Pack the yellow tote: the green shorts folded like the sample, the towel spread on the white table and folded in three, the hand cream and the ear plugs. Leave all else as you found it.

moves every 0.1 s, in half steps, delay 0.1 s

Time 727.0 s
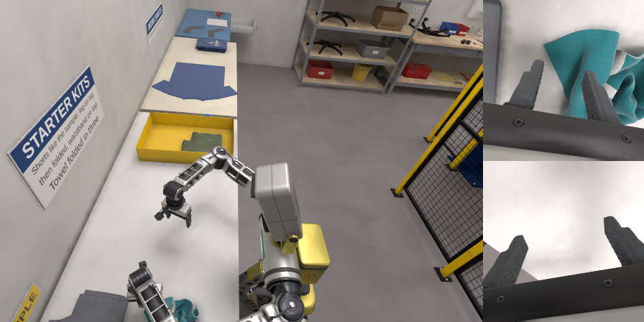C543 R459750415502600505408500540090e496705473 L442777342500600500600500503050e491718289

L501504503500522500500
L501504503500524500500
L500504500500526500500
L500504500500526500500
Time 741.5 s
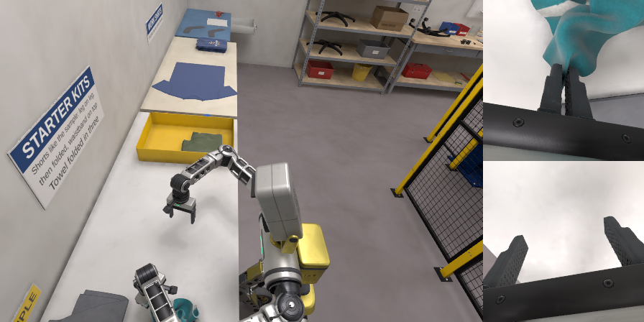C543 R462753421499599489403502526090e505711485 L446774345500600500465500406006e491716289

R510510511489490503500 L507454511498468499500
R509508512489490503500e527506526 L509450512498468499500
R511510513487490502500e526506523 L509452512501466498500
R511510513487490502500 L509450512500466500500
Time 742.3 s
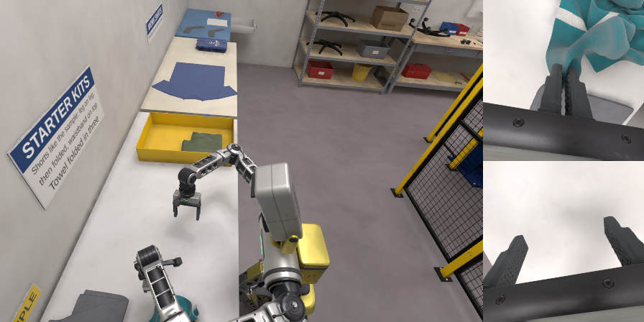C543 R466757426499596472400502509090e516716494 L450753351500600500515500401006e491705292

R512510512486488503500 L509442515503464507500
R512510512487490502500 L511440516504464509500
R509512512487492502500 L511442516504464509500
R512512512486494503500 L512440515503464507500
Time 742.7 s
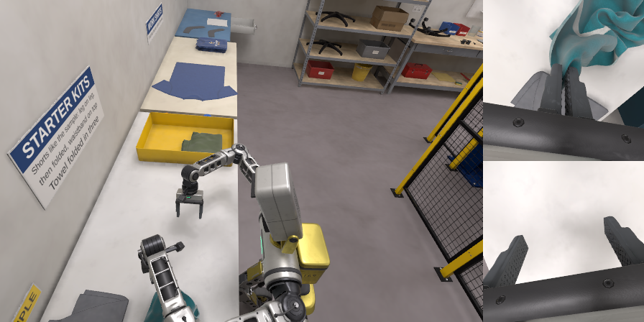C543 R468759428500593463400501501090e522718498 L452740354494600502540504409006e493699293

R513510510484496504500 L512440515503464507500
R513510510482498503500 L513440517504466509500
R511510509482498503500 L513442517504466509500e512460512
R511510509485498502500 L512442515504466509500
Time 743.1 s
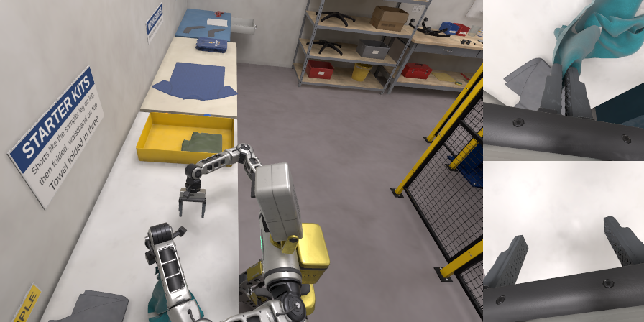C543 R471762431499587452400498499090e530720501 L455727357488599502562510422006e495691295

R512510507485500502500 L512444515503466507500
R512510507484500504500 L511444516503466507500
R514510508484500504500 L511446516505468510500
R514510508485498502500 L511446516507468511500
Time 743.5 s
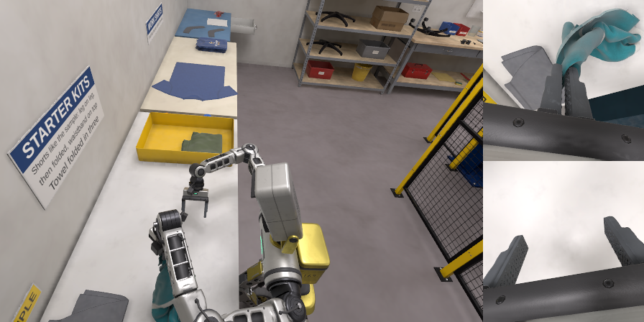C543 R473764433498581441400496498090e537721503 L457715361481598501579516441006e497684299

R513510506485498502500 L509448515508470510500
R510510506485500502500 L507450516510472511500e518466513
R512510507486500503500 L507452516510474511500
R513508506487500502500 L508452517510474511500
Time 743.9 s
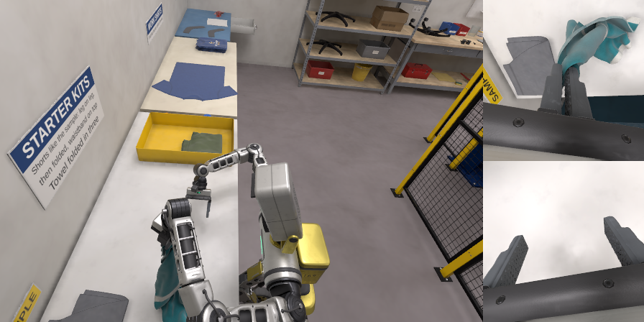C543 R476766434496574433400494498090e542721505 L459704364473596502588526460006e500677302

R513508506487500502500 L507454516507476511500
R510510506487498502500 L508456514507476511500
R510508506487498502500 L508460514508476510500
R509506505489500503500 L506462513508478510500
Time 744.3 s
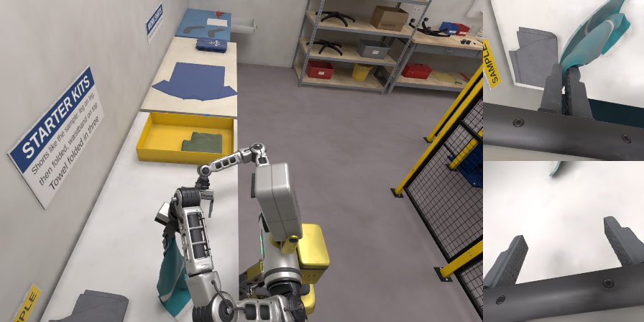C543 R478768435496567426400492498090e546721505 L461695368465594502591535479006e503672305

R510508504489500503500 L506462513506480509500
R510508504489500503500 L507464511506480509500
R510506504490500501500 L505466510506482509500
R509504505492500502500 L504470509506484506500
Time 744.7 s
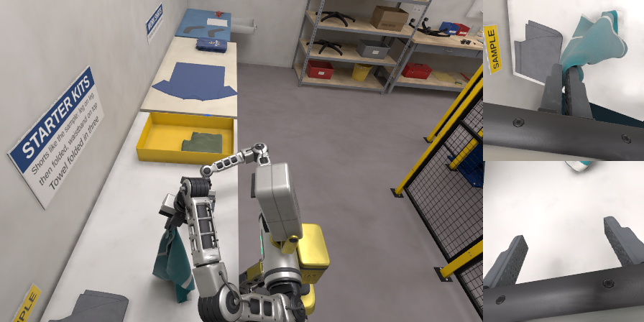C543 R480769436495561421400490499090e549721506 L462687370459591501591541495006e506668309

R505504503495500501500 L503482507504490505500
hold
hold
L498500499
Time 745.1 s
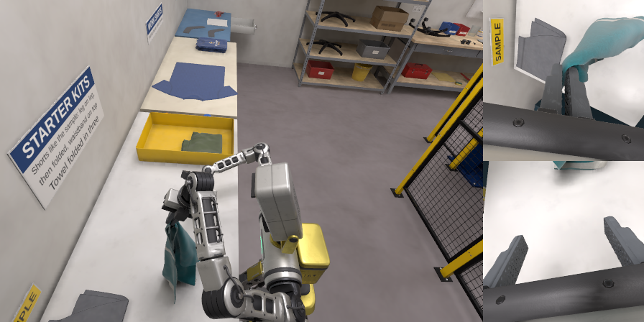C543 R481770437495558419401490499090e550721506 L462684371456590500590544501006e507667310

hold
hold
hold
hold
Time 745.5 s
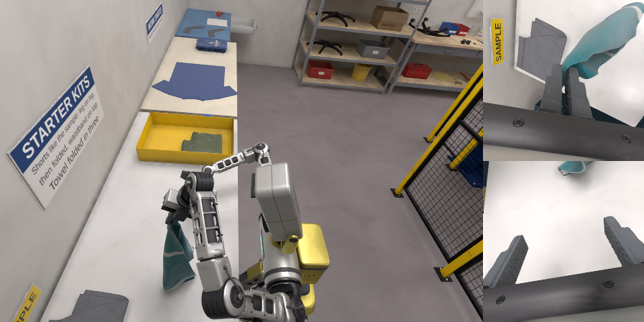C543 R481770437495558419401490499090e550721506 L462684371456590500590544501006e507667310

hold
hold
hold
hold
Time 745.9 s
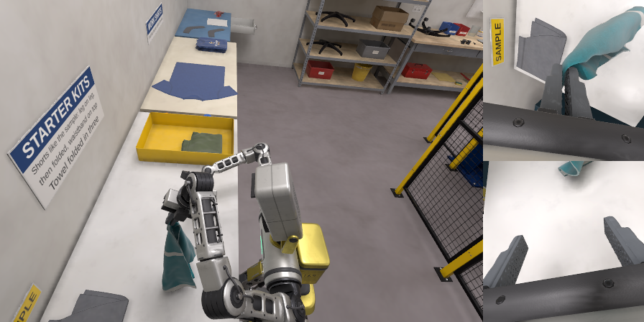C543 R481770437495558419401490499090e550721506 L462684371456590500590544501006e507667310

hold
hold
hold
hold
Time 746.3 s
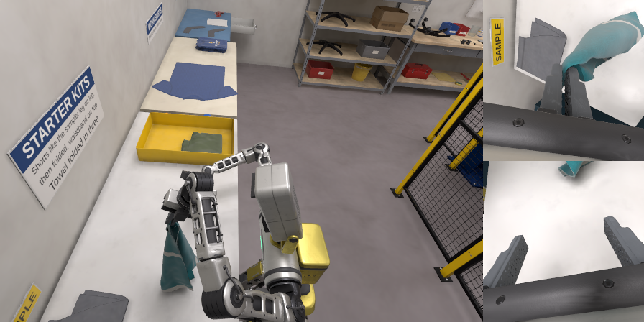C543 R481770437495558419401490499090e550721506 L462684371456590500590544501006e507667310

hold
hold
hold
hold
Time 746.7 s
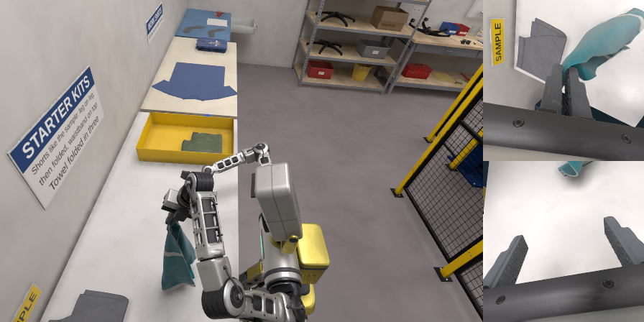C543 R481770437495558419401490499090e550721506 L462684371456590500590544501006e507667310

hold
hold
hold
hold
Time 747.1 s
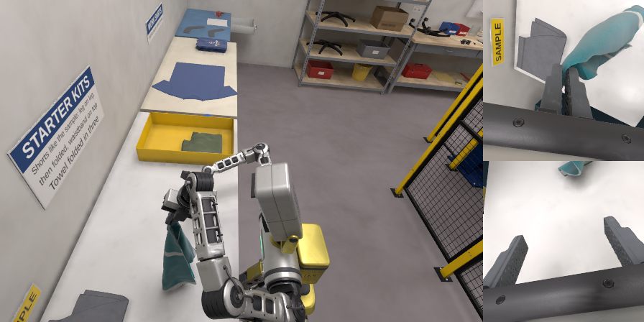C543 R481770437495558419401490499090e550721506 L462684371456590500590544501006e507667310

hold
hold
hold
hold
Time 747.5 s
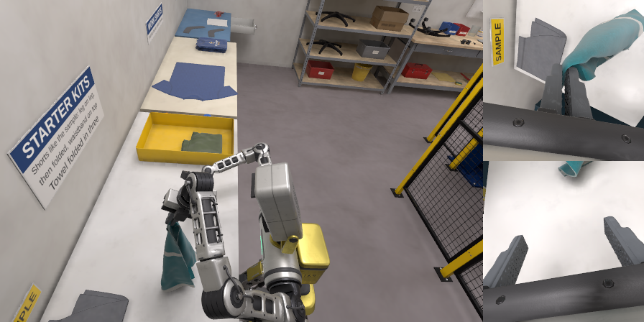C543 R481770437495558419401490499090e550721506 L462684371456590500590544501006e507667310

hold
hold
hold
hold
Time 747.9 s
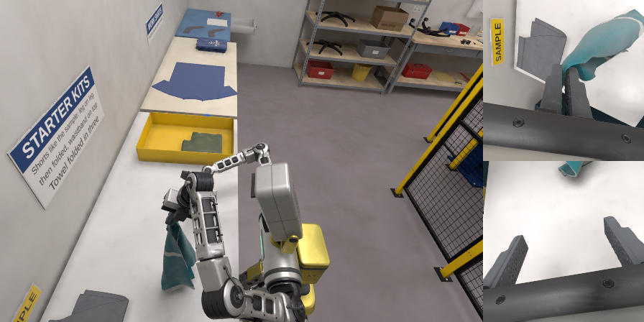C543 R481770437495558419401490499090e550721506 L462684371456590500590544501006e507667310

hold
hold
hold
hold
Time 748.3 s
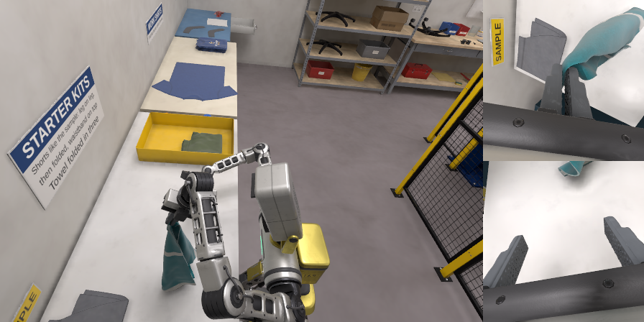C543 R481770437495558419401490499090e550721506 L462684371456590500590544501006e507667310

hold
hold
hold
hold
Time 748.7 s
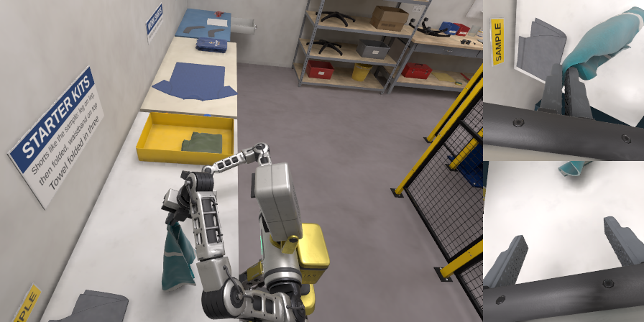C543 R481770437495558419401490499090e550721506 L462684371456590500590544501006e507667310

hold
hold
hold
hold
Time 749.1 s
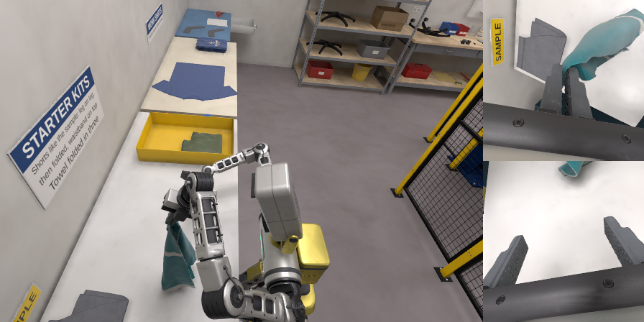C543 R481770437495558419401490499090e550721506 L462684371456590500590544501006e507667310

hold
hold
hold
hold
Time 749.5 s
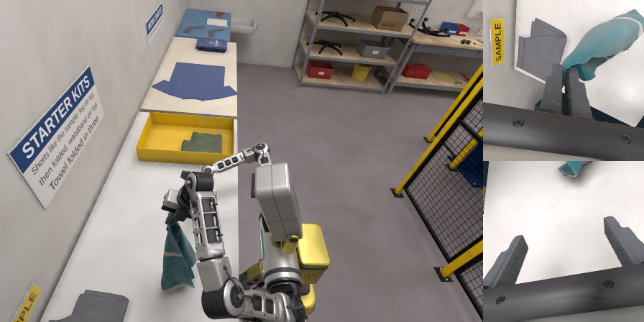C543 R481770437495558419401490499090e550721506 L462684371456590500590544501006e507667310

hold
hold
hold
hold
